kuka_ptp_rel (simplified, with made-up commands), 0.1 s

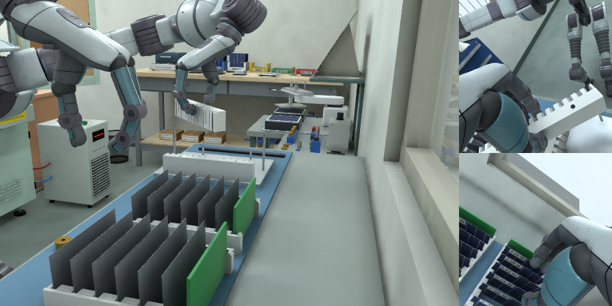R joints 152 78 -89 116 -101 86 -134, 670 -432 222, 0 0 -100, 99 -17 0, 43, tips 21 26 153, 30 89 155, 6 90 155. L joints 144 26 -95 76 141 -98 -90, 725 31 188, 1 1 -100, 82 57 1, 22, tips 22 -35 153, 31 -77 155, 6 -78 154. Torso joints 280. Base. Camera 885 -949 351, -8 96 -27, 100 9 2

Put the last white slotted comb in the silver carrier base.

R: GRIP(43.2)
L: PTP_REL {A1 0.79, A2 2.76, A3 -0.96, A4 0.51, A5 -0.05, A6 2.84, A7 3.81}
L: GRIP(7.4)
